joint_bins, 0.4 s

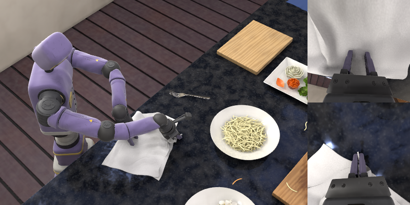R joints 83 25 -91 49 -94 51 0, 548 -136 17, 42 20 -88, 42 -91 0, 2. L joints 85 -10 -98 75 70 -75 64, 349 -140 15, 22 -10 -97, -42 -91 0, 30. Torso joints 403. Camera 503 -1168 1440, -3 66 -75, 100 -3 -6

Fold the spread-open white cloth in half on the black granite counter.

135 115 135 116 133 131 132 0 128 128 128 128 128 128 128 112 128
